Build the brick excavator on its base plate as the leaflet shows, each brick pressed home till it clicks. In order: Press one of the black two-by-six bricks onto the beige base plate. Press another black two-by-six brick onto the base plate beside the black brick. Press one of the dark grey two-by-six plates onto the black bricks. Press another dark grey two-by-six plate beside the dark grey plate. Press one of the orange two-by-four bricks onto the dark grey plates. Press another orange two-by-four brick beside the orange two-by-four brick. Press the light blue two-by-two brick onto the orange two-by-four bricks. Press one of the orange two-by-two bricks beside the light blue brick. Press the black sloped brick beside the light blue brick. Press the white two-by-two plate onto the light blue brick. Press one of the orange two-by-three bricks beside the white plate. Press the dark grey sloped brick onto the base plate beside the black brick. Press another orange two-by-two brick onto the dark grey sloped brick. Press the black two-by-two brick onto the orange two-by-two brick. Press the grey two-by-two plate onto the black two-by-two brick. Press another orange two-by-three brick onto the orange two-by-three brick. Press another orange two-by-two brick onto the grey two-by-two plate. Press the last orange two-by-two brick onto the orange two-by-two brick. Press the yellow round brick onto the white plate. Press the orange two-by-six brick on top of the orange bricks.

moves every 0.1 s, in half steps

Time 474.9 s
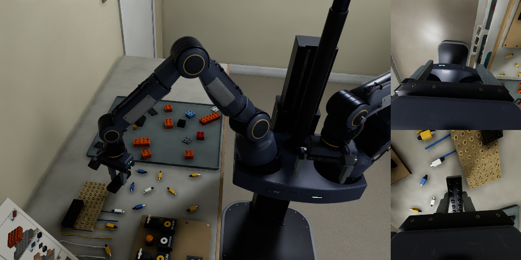C540 R445712432500600500408500539030e504603452 L593662398500600500401500513110e662586430

R473498457500468500500
R475498458500470500500
R473498457499472502500
R473498454499476502500
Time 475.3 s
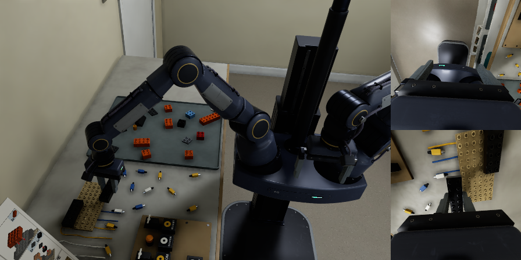C540 R439712422500600500402500518030e499607448 L593662398500600500401500513110e662586430

R474500456500484500500
R474500456500492500500
R473500457
R473500454
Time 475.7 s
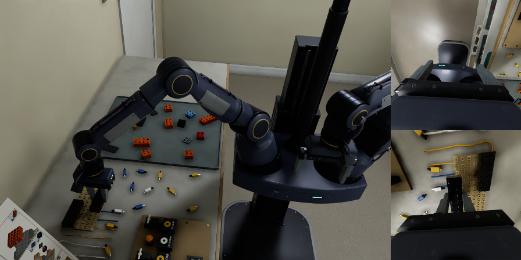C540 R433712413500600501401500513030e495613443 L593662398500600500401500513110e662586430

R474502456
R478508461
R481514469
R490520481
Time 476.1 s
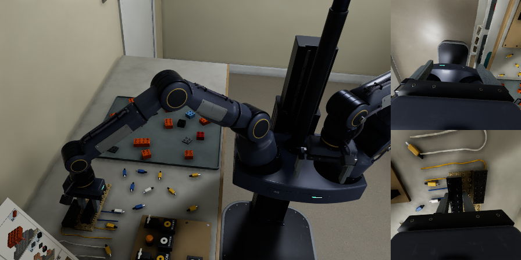C540 R429714405500600501401500513030e491620437 L593662398500600500401500513110e662586430

R498522493
R502516501
R500508503
R502504501
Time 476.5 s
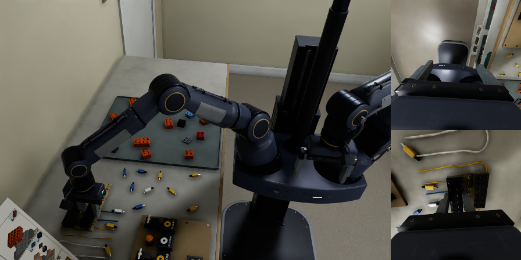C540 R428718404500600501401500513030e490623436 L593662398500600500401500513110e662586430

R502500501
hold
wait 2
R505500504500498500500
R505502504
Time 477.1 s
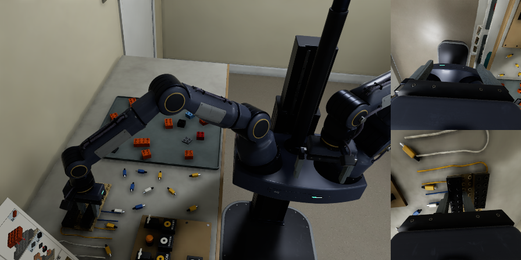C540 R428719404500600501401500513030e490623436 L593662398500600500401500513110e662586430

R503504505
R503504505
R505504504
R503504503
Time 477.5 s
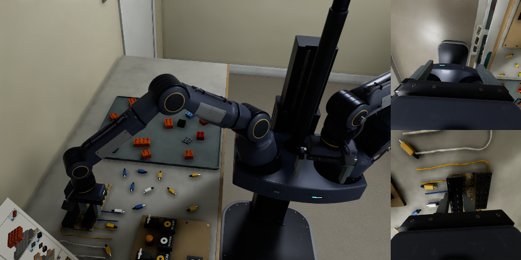C540 R429720405500600501401500512030e490623436 L593662398500600500401500513110e662586430

R502504501
R502504501
hold
hold
R503498500
